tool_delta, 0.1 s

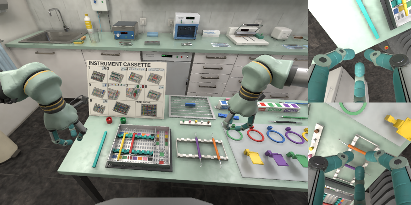R 313 434 370, 1 100 -1, -8 -1 -100, 24, tips 0 -20 146, 17 10 147, -17 10 147. L -289 429 307, 0 100 0, 100 0 -4, 20, tips 0 18 146, 16 -9 147, -15 -9 147. Base. Head 0 40. Camera 571, 0 65 76, 100 0 0

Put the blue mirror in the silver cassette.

R503501501500500500501t500499500i499500500m500500500 L499502499500500500501t500501501i499500500m500500500 B491474521
